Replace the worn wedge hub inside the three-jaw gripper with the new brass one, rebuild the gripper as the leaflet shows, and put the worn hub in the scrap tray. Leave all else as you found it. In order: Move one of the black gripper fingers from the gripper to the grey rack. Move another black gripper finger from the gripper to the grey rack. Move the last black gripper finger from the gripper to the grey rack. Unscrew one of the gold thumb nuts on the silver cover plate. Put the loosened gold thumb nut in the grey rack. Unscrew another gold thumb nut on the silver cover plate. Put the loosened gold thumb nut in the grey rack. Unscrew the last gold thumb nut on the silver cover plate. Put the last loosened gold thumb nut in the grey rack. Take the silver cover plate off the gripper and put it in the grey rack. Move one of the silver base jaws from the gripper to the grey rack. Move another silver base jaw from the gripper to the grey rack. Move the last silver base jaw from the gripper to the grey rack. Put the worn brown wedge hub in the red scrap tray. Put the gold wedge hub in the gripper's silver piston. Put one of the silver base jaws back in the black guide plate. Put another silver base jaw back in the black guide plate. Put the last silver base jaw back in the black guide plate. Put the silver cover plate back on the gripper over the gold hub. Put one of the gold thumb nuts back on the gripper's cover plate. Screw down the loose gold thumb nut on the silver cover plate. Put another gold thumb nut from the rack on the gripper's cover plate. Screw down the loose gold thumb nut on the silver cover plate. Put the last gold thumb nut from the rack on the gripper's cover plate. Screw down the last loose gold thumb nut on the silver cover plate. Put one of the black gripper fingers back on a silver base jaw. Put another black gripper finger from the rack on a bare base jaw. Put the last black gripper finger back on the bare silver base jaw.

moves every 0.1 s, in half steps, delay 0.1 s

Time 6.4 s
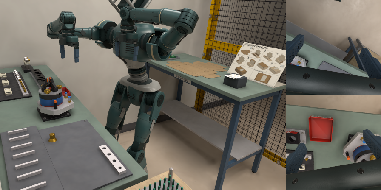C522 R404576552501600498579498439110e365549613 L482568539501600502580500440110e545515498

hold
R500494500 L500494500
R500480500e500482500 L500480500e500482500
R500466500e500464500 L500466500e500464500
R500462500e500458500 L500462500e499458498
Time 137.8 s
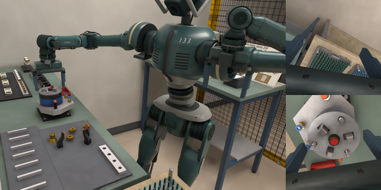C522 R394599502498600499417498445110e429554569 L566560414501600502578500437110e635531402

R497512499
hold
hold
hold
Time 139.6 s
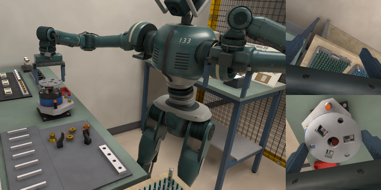C522 R398589495498600499417498445103e427555564 L566560414501600502578500437110e635531402

R554522410e484524430
R553526408e487518426
R555524407e489510426
R559526410e492508424
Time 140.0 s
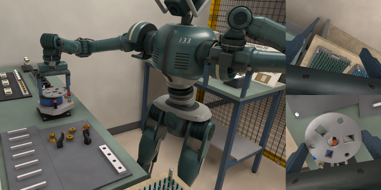C522 R410594475498600500417498445103e424560548 L566559414501600502578500437110e635531402

R559526410e498514419
R558528408500498500500
R555528407
R554528410
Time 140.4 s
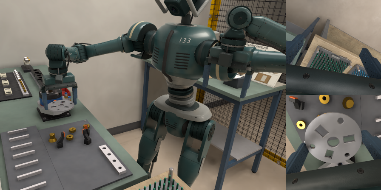C522 R422600455498600500417499444103e424563530 L566560414501600502578500437110e635531402

R554526410
R556524409
R555526407
R552532410
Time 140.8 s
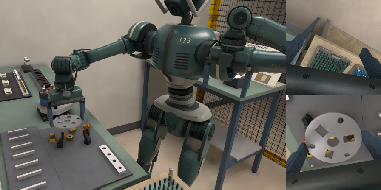C522 R435606434498600500417499444103e429567510 L566560414501600502578500437110e635531402

R546542420
R537554433
R524564457
R512572483
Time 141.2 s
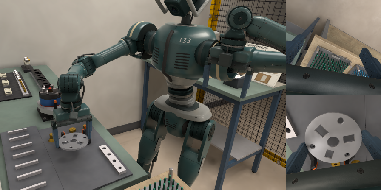C522 R443615419498600500417499444103e438569493 L566560414501600502578500437110e635531402

R504566498
R501546502
R499524503
hold
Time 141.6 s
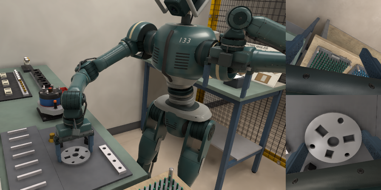C522 R445629417498600500417498444103e442574491 L566560414501600502578500437110e635531402

R498502501
hold
hold
R500500500
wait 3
R500500500500500500514
hold
hold
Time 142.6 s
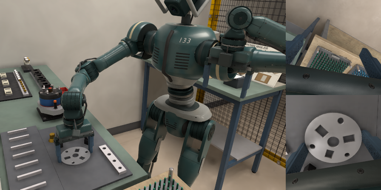C522 R445629417498600500417498444105e442574492 L566560414501600502578500437110e635531402

hold
R500496500
R499486498
R497480499
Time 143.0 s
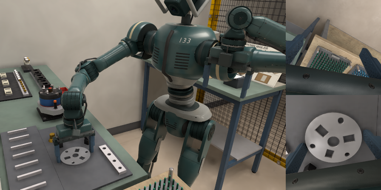C522 R445628417498600500417498444110e442574492 L566560414501600502578500437110e635531402

hold
R500498500
hold
hold
R499478503500502500460
